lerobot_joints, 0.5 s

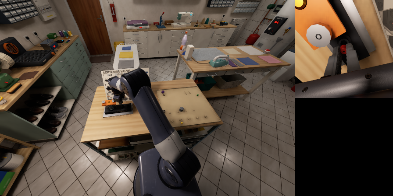R joints -30 58 59 0 63 -46, 561 287 102, -1 0 -100, 97 -25 -1, 12. Torso joints 591. Base. Head -8 49. Camera 19 143 754, 65 -10 -75, -15 -99 0
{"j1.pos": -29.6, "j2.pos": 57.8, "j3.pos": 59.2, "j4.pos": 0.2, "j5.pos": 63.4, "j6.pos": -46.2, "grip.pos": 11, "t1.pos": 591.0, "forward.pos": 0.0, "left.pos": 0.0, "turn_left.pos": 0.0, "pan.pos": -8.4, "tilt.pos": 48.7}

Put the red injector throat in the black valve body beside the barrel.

{"j1.pos": -29.6, "j2.pos": 58.8, "j3.pos": 59.6, "j4.pos": 0.2, "j5.pos": 62.0, "j6.pos": -46.3, "grip.pos": 6, "t1.pos": 591.0, "forward.pos": 0.0, "left.pos": 0.0, "turn_left.pos": 0.0, "pan.pos": -8.5, "tilt.pos": 48.7}
